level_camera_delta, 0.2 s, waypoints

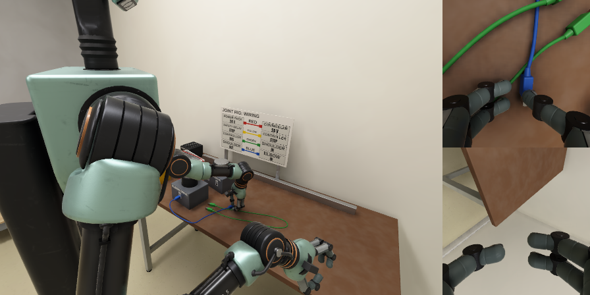R 271 481 378, 76 61 23, 45 -75 49, 23, tips 0 -20 129, 12 19 131, -12 20 131. L 85 690 905, -13 97 21, -50 -25 83, 13, tips 0 16 145, 12 -14 146, -12 -14 146. Base. Camera 717, 1 38 93, 100 -2 0

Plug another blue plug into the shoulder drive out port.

R500500502500500500501t500500500i500500499m500500500 L508504506499500500499t500499500i500500499m500500499 B500500500
